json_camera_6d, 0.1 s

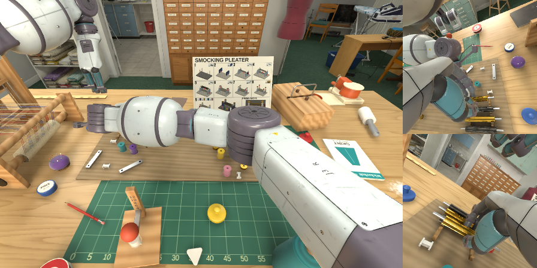R -323 -35 805, 0 51 86, 0 -86 51, 16, tips 22 41 153, 34 77 154, 9 77 154. L -388 -189 691, -11 55 83, -36 -80 49, 26, tips 21 -35 153, 34 -81 155, 9 -81 155. Base. Head 0 41. Camera 583, 0 -75 -66
{"right": {"position": [-0.323, -0.035, 0.805], "rotation": [-1.000, 0.004, 0.001, -0.003, -0.861, 0.508], "gripper": 0.016, "thumb": [0.022, 0.041, 0.153], "index": [0.034, 0.077, 0.154], "middle": [0.009, 0.077, 0.154]}, "left": {"position": [-0.388, -0.189, 0.691], "rotation": [-0.927, 0.247, -0.284, -0.361, -0.796, 0.486], "gripper": 0.026, "thumb": [0.021, -0.035, 0.153], "index": [0.034, -0.081, 0.155], "middle": [0.009, -0.081, 0.155]}, "base": [0.000, 0.000, 0.000], "head": [0.000, 0.722]}

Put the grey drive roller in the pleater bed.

{"right": {"position": [-0.276, -0.046, 0.786], "rotation": [-0.996, 0.074, -0.054, -0.092, -0.849, 0.520], "gripper": 0.001, "thumb": [0.025, 0.067, 0.143], "index": [0.032, 0.064, 0.150], "middle": [0.008, 0.065, 0.149]}, "left": {"position": [-0.387, -0.189, 0.691], "rotation": [-0.927, 0.246, -0.284, -0.360, -0.797, 0.485], "gripper": 0.026, "thumb": [0.022, -0.034, 0.153], "index": [0.033, -0.081, 0.155], "middle": [0.009, -0.082, 0.155]}, "base": [0.000, 0.000, 0.000], "head": [0.000, 0.724]}
